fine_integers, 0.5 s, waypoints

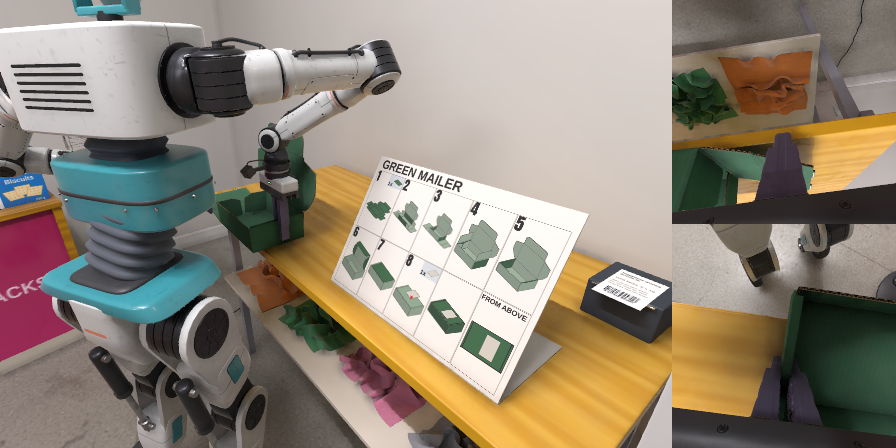R 320 -149 810, 0 1 -100, 52 85 0, 9. L 423 189 796, 57 -34 -74, 51 86 0, 0. Base. Camera -468 -657 1264, 83 37 -42, 39 -92 -3
31960,-14877,80970,-8455,-30210,-83,905,42348,18944,79645,6409,23386,-2450,0,0,0,0

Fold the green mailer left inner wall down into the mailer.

31937,-14891,80962,-8398,-30229,-19,613,41110,16408,86372,6767,24824,-3270,1400,13,0,4
